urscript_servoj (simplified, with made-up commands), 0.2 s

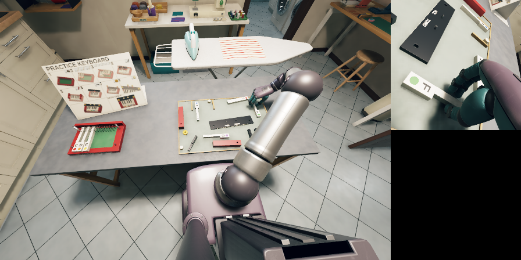R joints 40 60 2 55 28 91 -135, 527 -270 31, 0 5 -100, 0 100 5, 18, tips 15 30 125, 23 63 126, 6 64 126, -10 40 66, -21 39 60. Torso joints 577. Base. Head -4 60. Camera 9 147 666, 50 -4 -87, -8 -100 0
servoj([0.7044, 1.0550, 0.0406, 0.9635, 0.4883, 1.5900, -2.3533])
rq_move(207)
set_thumb([0.015, 0.030, 0.125])
set_index([0.023, 0.063, 0.126])
set_middle([0.006, 0.064, 0.126])
set_ring([-0.010, 0.040, 0.066])
set_little([-0.021, 0.039, 0.060])
set_torso([0.577])
set_base([0.000, 0.000, 0.0000])
set_head([-0.0774, 1.0477])

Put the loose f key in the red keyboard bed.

servoj([0.7043, 1.0580, 0.0413, 0.9693, 0.4877, 1.5806, -2.3580])
rq_move(232)
set_thumb([0.015, 0.036, 0.125])
set_index([0.023, 0.058, 0.126])
set_middle([0.006, 0.058, 0.126])
set_ring([-0.010, 0.040, 0.065])
